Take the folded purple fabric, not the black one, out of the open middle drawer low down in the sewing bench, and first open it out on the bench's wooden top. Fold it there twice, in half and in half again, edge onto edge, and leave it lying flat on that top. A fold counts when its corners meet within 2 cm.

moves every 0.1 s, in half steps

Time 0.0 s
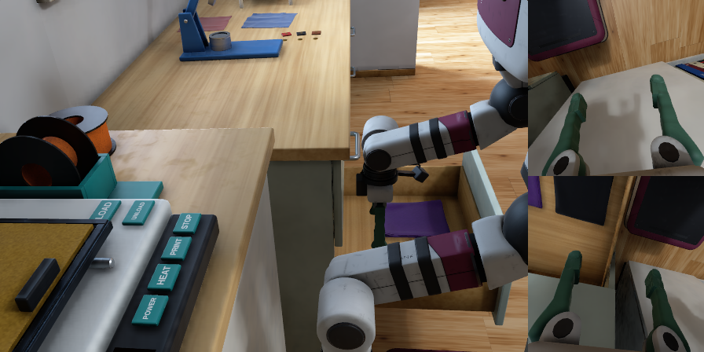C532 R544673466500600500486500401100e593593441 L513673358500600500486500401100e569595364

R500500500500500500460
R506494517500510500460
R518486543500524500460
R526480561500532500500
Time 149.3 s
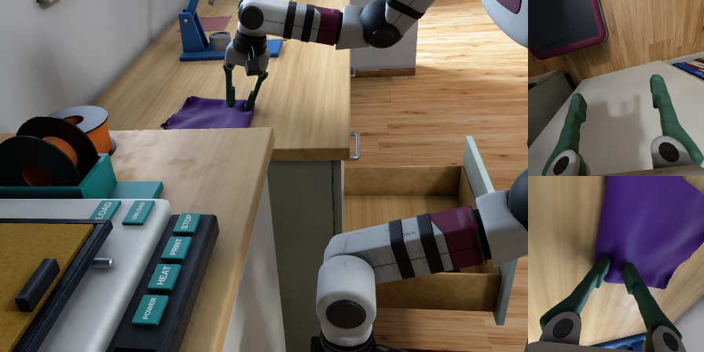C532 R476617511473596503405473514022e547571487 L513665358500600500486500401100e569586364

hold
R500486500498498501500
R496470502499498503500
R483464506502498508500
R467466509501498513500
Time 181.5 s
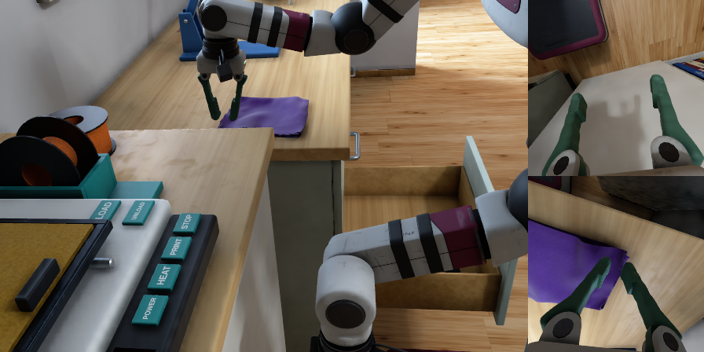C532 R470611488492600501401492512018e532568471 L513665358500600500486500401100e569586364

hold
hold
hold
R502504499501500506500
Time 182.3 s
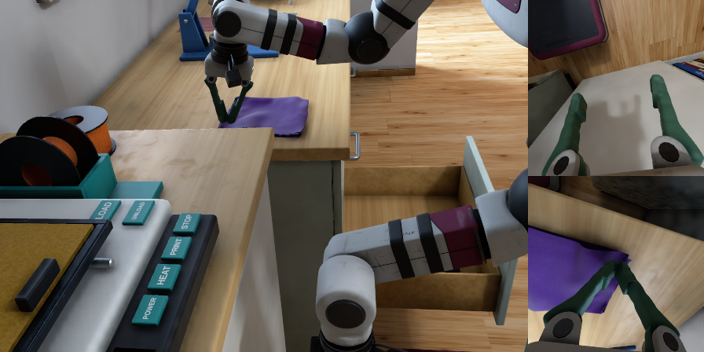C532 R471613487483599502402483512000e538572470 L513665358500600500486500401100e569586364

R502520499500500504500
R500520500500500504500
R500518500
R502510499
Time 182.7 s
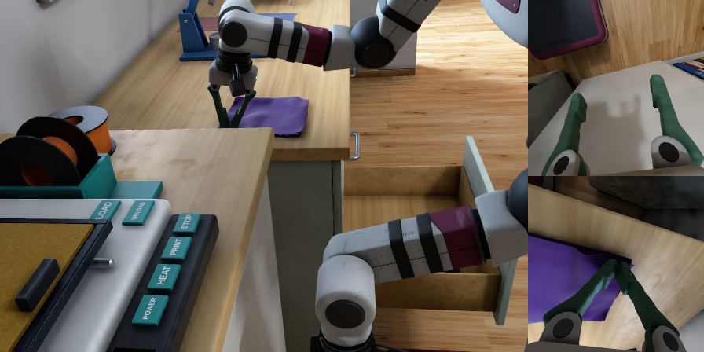C532 R471618487480598502403480512000e540574469 L513665358500600500486500401100e569586364

hold
hold
R500500500500500500513
hold
hold
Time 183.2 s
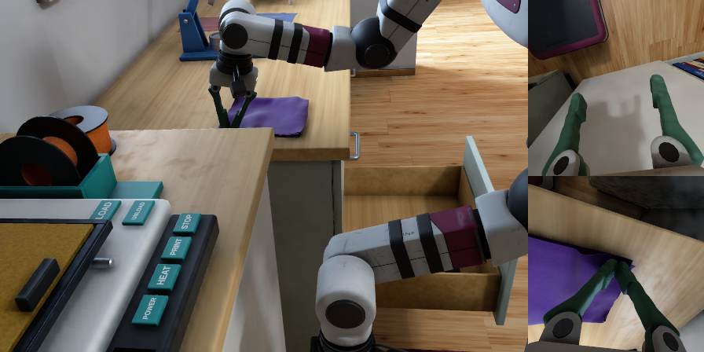C532 R472618487480598502403480512000e541574469 L513665358500600500486500401100e569586364

hold
hold
R500504500
hold
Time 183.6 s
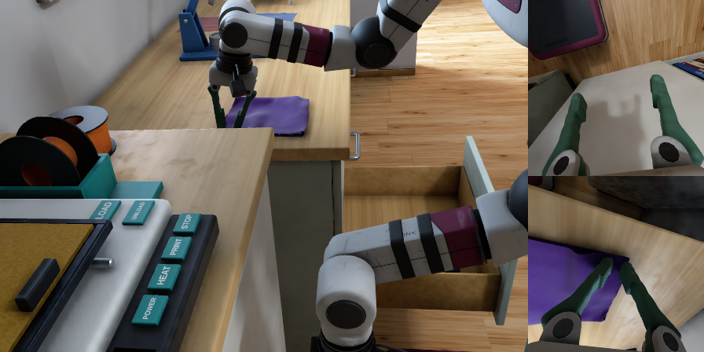C532 R471617487480598502403480512013e540574469 L513665358500600500486500401100e569586364

R498504501501500497500
R494504501499500494500
R492504502498500490500
R492504502499500489500
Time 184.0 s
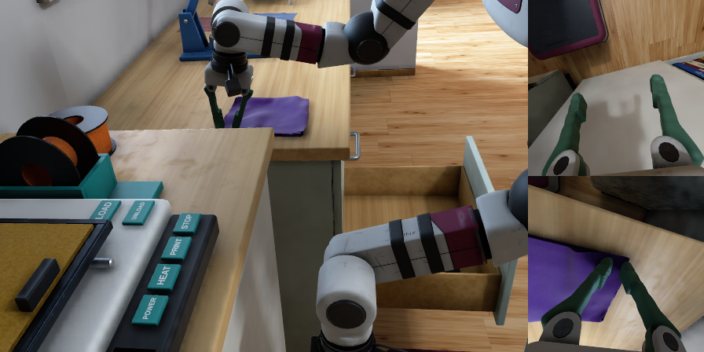C532 R470618487485599501402485512013e537572469 L513665358500600500486500401100e569586364

R494504501499500489500
R498504501499500487500
R498504501499500487500
R498504501499500487500
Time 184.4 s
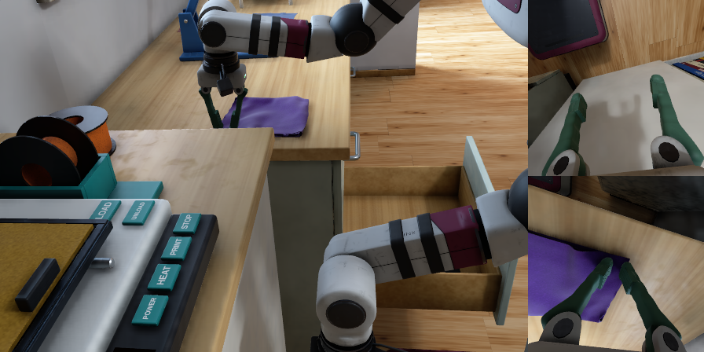C532 R470618487493600500401493512013e532568470 L513665358500600500486500401100e569586364

hold
hold
hold
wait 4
R500502500499500489540
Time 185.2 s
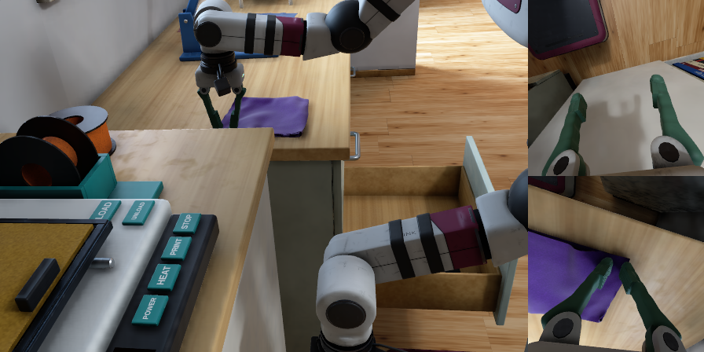C532 R470618487496600500401497512013e530566470 L513665358500600500486500401100e569586364

R500502500498500481540
R504500500498500490540
R513500499499500503540
R517500499501502506540
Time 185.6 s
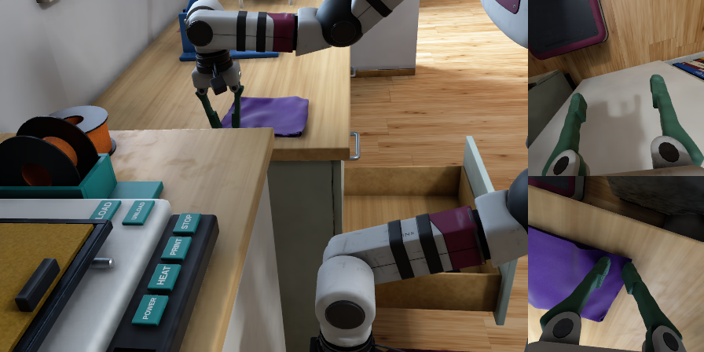C532 R471618487503600499401503512024e528564470 L513665358500600500486500401100e569586364

R517502499501502506540
R514504498500500504540
R516504497501500502540
R517504499501500502500
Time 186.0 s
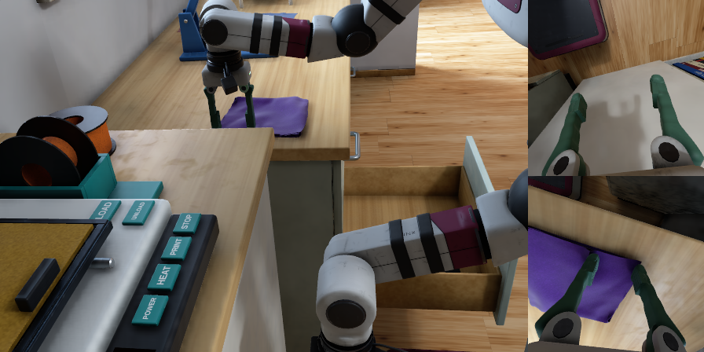C532 R474617486500600499401500513056e533569470 L513665358500600500486500401100e569586364

R517504499
R517504499501500502500
R516504497
R510504498
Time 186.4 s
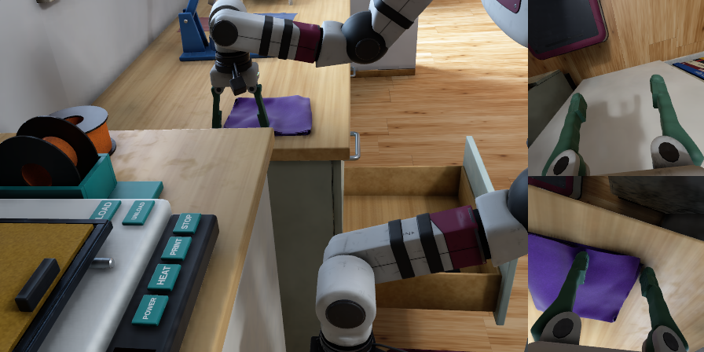C532 R478618486498600500401498512082e537572469 L513665358500600500486500401100e569586364

hold
hold
R500488500498500510500
R498472501497498517500
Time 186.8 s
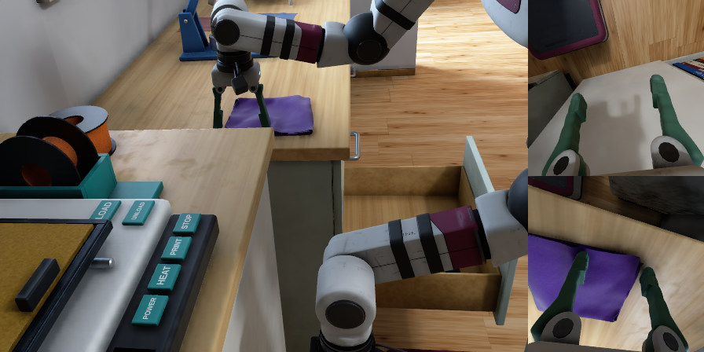C532 R478617485496600499401496512082e538573470 L513665358500600500486500401100e569586364

R501460506499500516500
R501454513502502508500
R500452515503500505500
R499456516
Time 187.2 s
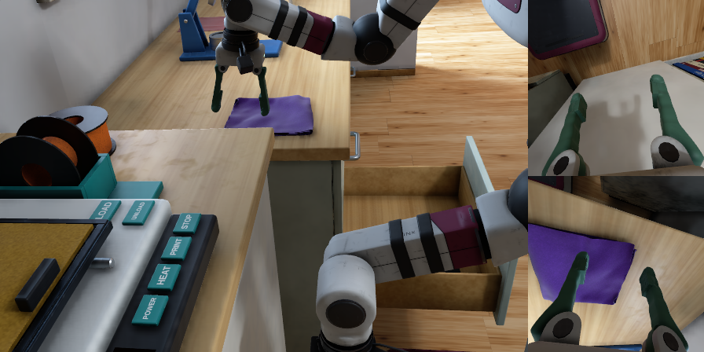C532 R478607488488599500401488512082e541573473 L513665358500600500486500401100e569586364

R501472513501500493500
R503488505500500485500
R501496502499500487500
hold
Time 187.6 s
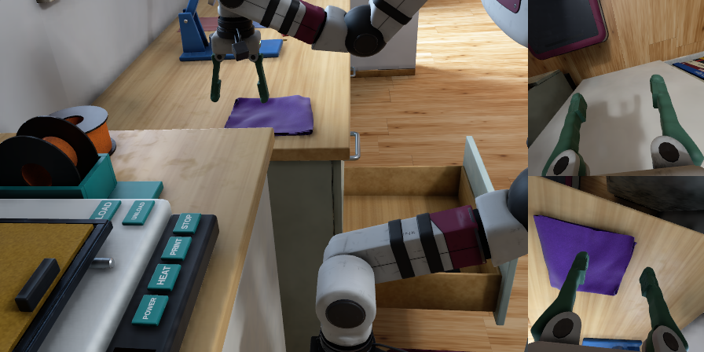C532 R479603489495600500401495512082e537570475 L513665358500600500486500401100e569586364

hold
hold
hold
R504488498496500511518
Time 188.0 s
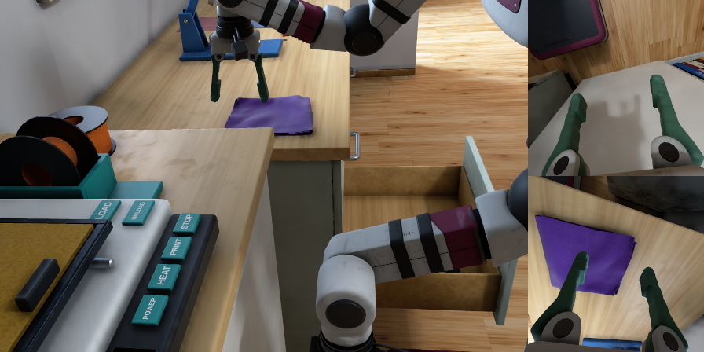C532 R479603489495600500401495512082e537570475 L513665358500600500486500401100e569586364

R508474498490500522500
R511466499488500526500
R509466500486498526500
R508468498486498526500
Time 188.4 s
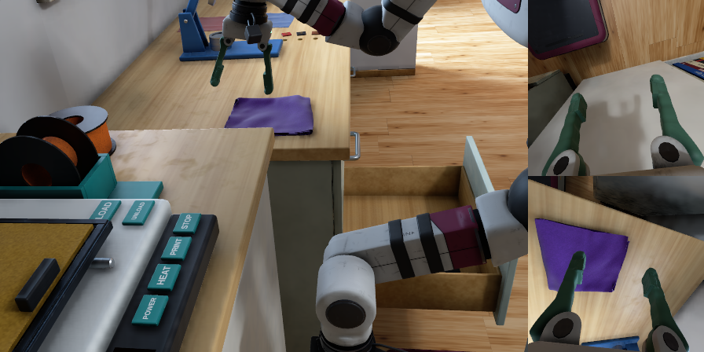C532 R480597489477597492403478513094e546573482 L513665358500600500486500401100e569586364

R510464498486500526500
R522444496485500520500
R538424496486498513500
R554422493492496506500
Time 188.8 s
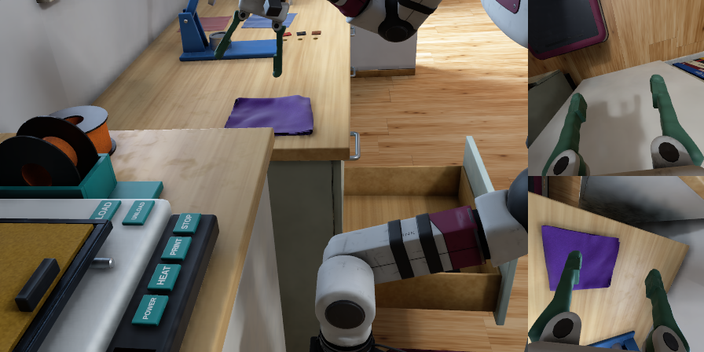C532 R485584488462591483408464515100e557570496 L513665358500600500486500401100e569586363

R564428490497496499500
R566432491504496494500
R563438493507496492500
R540462495506496495500
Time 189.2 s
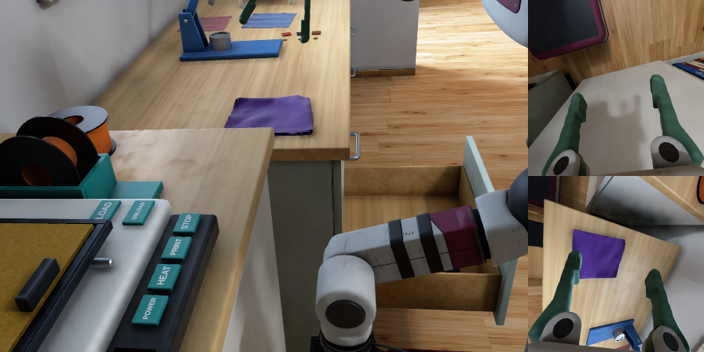C532 R499569486464592485407466512100e566555514 L513665358500600500486500401100e569586363

hold
R500500500
hold
hold
